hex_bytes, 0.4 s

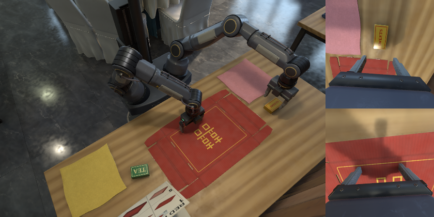R 76 911 495, 0 100 0, 83 0 56, 110. L 473 818 558, 0 100 0, 56 0 -83, 78. Base. Camera 1706, -7 83 55, 100 8 0

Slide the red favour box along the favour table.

9947DB8018008008000008008008008008008004A7800800800
